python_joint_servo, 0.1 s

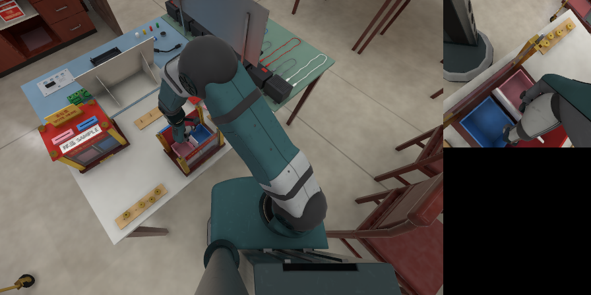R joints -46 46 104 32 -93, 404 306 958, 44 -41 -80, -62 51 -60, 0, tips 14 27 123, 20 39 66, 5 40 64. Torso joints 789. Base. Head 0 66. Camera 0 174 1717, 41 0 -91, 0 -100 0
arm.servo_j([-0.802, 0.802, 1.817, 0.554, -1.628])
arm.gripper.move(0.000)
arm.move_thumb(0.014, 0.027, 0.123)
arm.move_index(0.020, 0.039, 0.066)
arm.move_middle(0.005, 0.040, 0.064)
torso.move(0.789)
base.move(0.000, 0.000, 0.000)
head.move(-0.001, 1.151)

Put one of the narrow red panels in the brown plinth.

arm.servo_j([-0.771, 0.739, 1.810, 0.625, -1.654])
arm.move_thumb(0.014, 0.026, 0.123)
arm.move_index(0.020, 0.039, 0.067)
arm.move_middle(0.005, 0.039, 0.064)
